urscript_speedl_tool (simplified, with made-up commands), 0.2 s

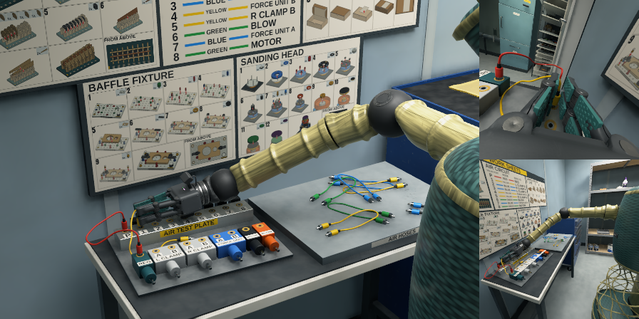R -262 844 1567, -90 12 -41, -42 0 91, 12. Base. Camera 931, -1 41 91, 100 2 0

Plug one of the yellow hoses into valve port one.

speedl(in_tool([-0.012, 0.000, 0.001, -0.01, 0.01, -0.01]), a=5)
rq_move(199)
set_base([0.000, 0.000, 0.00])
